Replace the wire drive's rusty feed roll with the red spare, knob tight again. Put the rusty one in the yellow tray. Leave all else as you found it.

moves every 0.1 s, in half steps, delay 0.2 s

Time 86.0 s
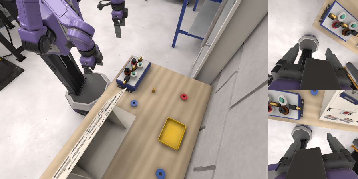C559 R456632355500600500484500401094e398553412 L481631430500600500484500401094e454576510

hold
R500494500 L500494500
R500482500e500482500 L500480500e500482500
R500462500e500464500 L500462500e500464500
R500444500e498448499 L500444500e498446499
R500434500e496444499 L497436501e498442499
R500438500e498444499 L500438500e498442499
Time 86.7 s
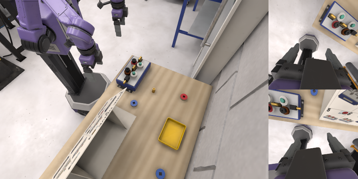C559 R456628355500600500484500401094e398548412 L481627430500600500484500401094e454572510

R500440500e498444499 L500440500e498444499
R500448500e502446501 L500448500e500446500
R500462500e504450501 L500462500e504452501
hold
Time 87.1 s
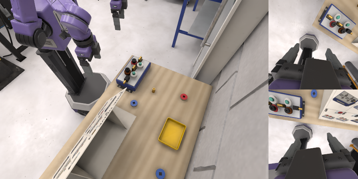C559 R456618355500600500484500401094e398539411 L481617430500600500484500401094e454562510

hold
hold
hold
hold
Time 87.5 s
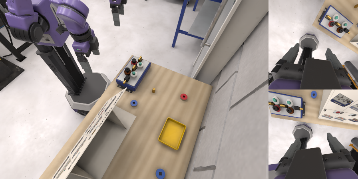C559 R456614355500600500484500401094e398535411 L480614430500600500484500401094e454559510

hold
R499500502
R502504507501500504500e500498494
R504512518505500510500e505496480
R510522533507502517500e508494463
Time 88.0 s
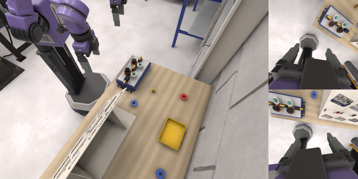C559 R456614355500600500484500401094e398535411 L481614430500600500484500401094e454559510

R514530547508502526500e512494445
R519532561509502530500e515496425
R527524570506502532500e518498409
R536514575500504530500e518502396
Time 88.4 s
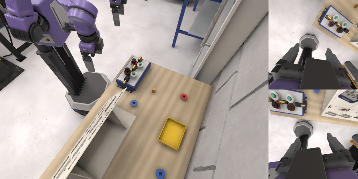C559 R458619362487599504483502402094e400534404 L481614430500600500484500401094e454559510

R543496574497506522500e517508388
R553478569492510512500e513516380
R560456559487514500500e510524379
R566438543486522487500e505532381
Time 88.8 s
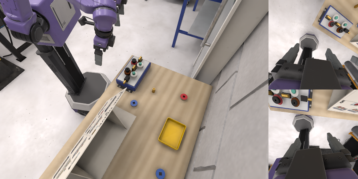C559 R464619374473596504480499402094e403535387 L481614430500600500484500401094e454559510

R568422525487528477500e500536388
R565414507491536471500e495538397
R558410492494538468500e495538408
R547416480498538470500e492536423
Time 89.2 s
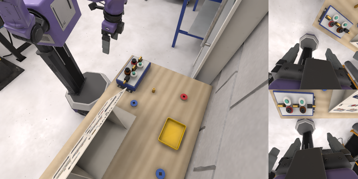C559 R475608379482598499467493406094e403540368 L481614430500600500484500401094e454559510

R536430476499534472500e491532440
R524448479501528479500e493524458
R513468486e496514475
Re500506487
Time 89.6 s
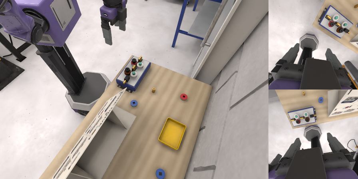C559 R482596376498600500448499414094e401546357 L481614430500600500484500401094e454559510

hold
hold
hold
hold
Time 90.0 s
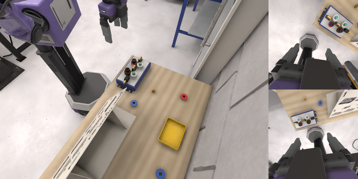C559 R483594375500600500445500416094e401546356 L481614430500600500484500401094e454559510

B500500494
B500500482
R500500500 B500500467
R498500495500502500500 B500500454
L498500495 B500500443
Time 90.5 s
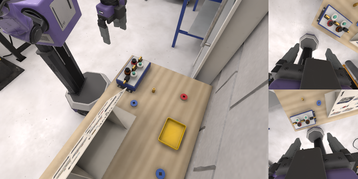C559 R479594370500600500442500419094e397546355 L479614426500600500479500402094e457559506

B500500433
B500500426
R498500499 L498498499 B500500422
B500500421
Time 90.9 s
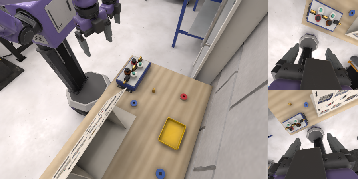C559 R461594351500600500427500431094e377546351 L471614406500600500462500408094e464559489

B500500422
L498500499 B500500425
B500500432
B500500441
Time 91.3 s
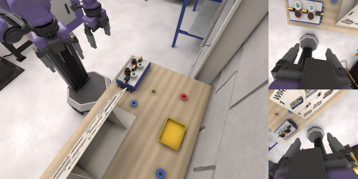C559 R435594333500600500414500449094e353546352 L457613384500600500442500418094e468559468

L501500503 B500500453
R503498503 B500500466
L503500503 B500500480
B502500492
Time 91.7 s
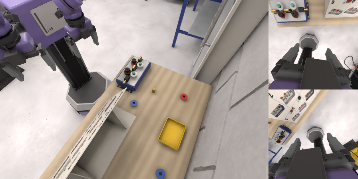C559 R416594325500600500408500462094e338546356 L445614373500600500431500427094e468559453

R505500504 L505500504 B510500499
B524500501
B538500501
B550500500
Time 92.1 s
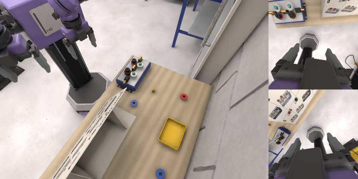C559 R417593323500600500407500463094e340546353 L446613370501600499430500428094e471559449

B559500500
B564500500
B565500500
B562500499
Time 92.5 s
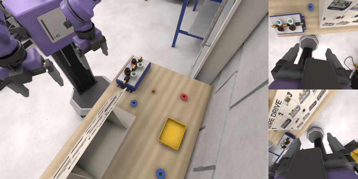C559 R434594306500600500407500463094e356546337 L464614353500600500430500428094e488559434

L497498501 B556500499
L497498501 B546500499
B534500500
B520500500
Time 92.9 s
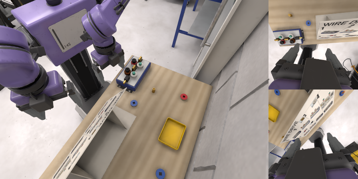C559 R451595290499600500407500463094e373546321 L481614336500600500430500428094e504559417

B507500502
B500500511
B499500524
B500500539
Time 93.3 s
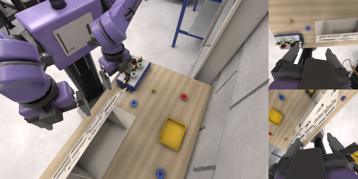C559 R455594287500600500407500463094e377546317 L484614334500600500431500428094e508559415

R509502499500498500500 L508502501 B500500551
B500500561
B500500569
B500500576
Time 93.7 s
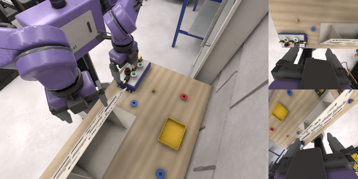C559 R473594294500600500413500450094e391546314 L496614345500600500441500419094e508559428

R499498504 L499498504 B500500580
B500500580
B500500578
B500500574
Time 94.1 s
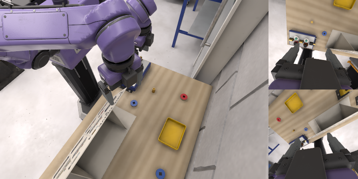C559 R499594312500600500427500432094e415546313 L510613366500600500460500408094e504559450

B500500568
B500500560
L499500497 B500500549
B500500536
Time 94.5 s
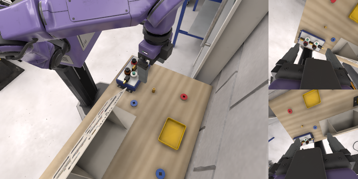C559 R519594332500600500442500419094e436546316 L519613387500600500479500402094e496559468

R499500497 L499500496 B500500522
R498500495
hold
L497500497
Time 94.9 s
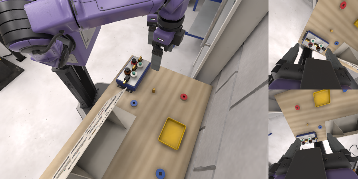C559 R525594340500600500448500415094e444546319 L521614395500600500487500401094e492559474

hold
L500500500
hold
hold
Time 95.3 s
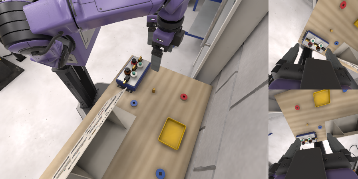C559 R525594340500600500448500415094e444546318 L521614395500600500486500401094e492559474

R498500499
hold
hold
hold
R499520497500498500460 L489514496500510500460
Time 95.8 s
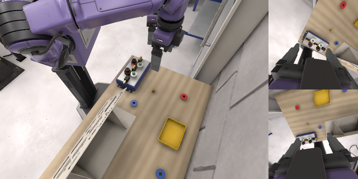C559 R524594340500600500448500415094e443546318 L521613395500600500486500401094e492559474

R498544495500498500460 L474532489500520500460
R495578490500496500460 L453556482500534500460
R494600485500496500490e502530463 L441574476500544500500
R494610485500496500500e503534459 L427590471500554500500
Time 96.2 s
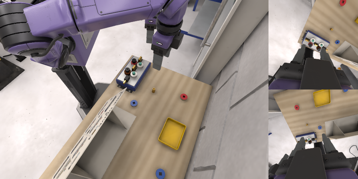C559 R524600339500600500448500414052e443548316 L517618393500600500478500403052e493560474

R494608487500496500500e507536462 L421598467500560500500
R495590490 L417604465500562500500
R494570492500496500500 L416604467500562500500
R496546494 L421596471499558502500
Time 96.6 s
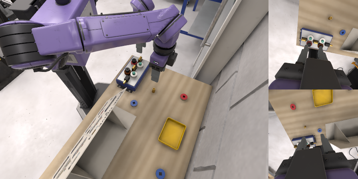C559 R523617337500600500450500413051e444553310 L505633389501600500448501414036e496565471

R497528497 L429584474499552502500
R499514497 L444566479499542502500
L459550484500532500500
R500502500 L472534488498522499500
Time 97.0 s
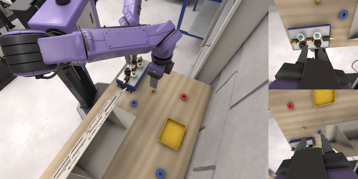C559 R523623336500600500451500413051e445555309 L493647384500600500425500434036e499571465

L483520494498512499500
L491510497498506499500
hold
L498502499
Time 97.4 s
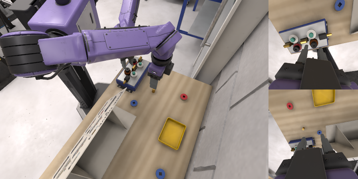C559 R523624336500600500451500413051e445555309 L490652383500600500419500442036e499573463

hold
hold
L498518499
L496532501502500501500
L496542501
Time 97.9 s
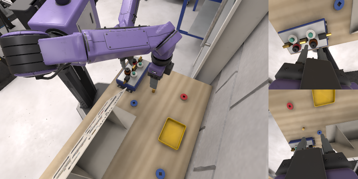C559 R523624336500600500451500413051e445555309 L489653382500600500418500442036e499573462

L497540501
L500532500
L500522500
L500512500
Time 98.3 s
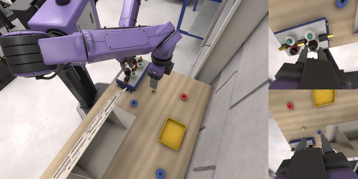C559 R523624336500600500451500413051e445555309 L489659383500600501418500442036e500576461

L500506500500500500464
L500502500500496500500
L498500499500486500500
L498500499500448500500
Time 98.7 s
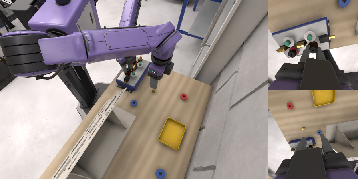C559 R523624336500600500451500413051e445555309 L489661383500600501419501442026e500577460

L498500499500404500500
L498500499498372499500
L498500499498356499500e500500500
L498500499500354500500
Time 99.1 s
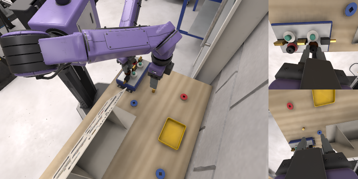C559 R523624336500600500451500413051e445555309 L489661383500600501449501414026e500578461

L498500499500354500500
L498500499500352500500
L498500499500352500500
L498500499500352500500
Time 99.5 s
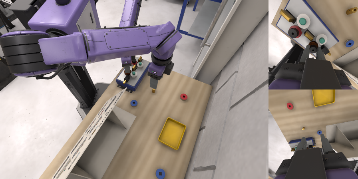C559 R523624336500600500451500413051e445555309 L489661383500600500528501404026e500578461

L498500499501354498500
L498500499501354498500
L498500499501352498500
L498500499500352500500
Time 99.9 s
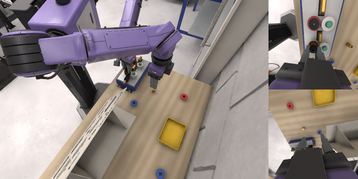C559 R523624336500600500451500413051e445555309 L489661382500600501590500456026e501579461

L497500501501352498500
L497500501501352498500e501502503
L497500501501352498500
L497500501501352498500
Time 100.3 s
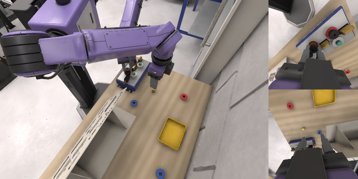C559 R523624336500600500451500413051e445555309 L489661382499600500593500537026e502580461

L497500501501352498500
L497500501501352498500
L497500501501354498500
L497500501503354499500
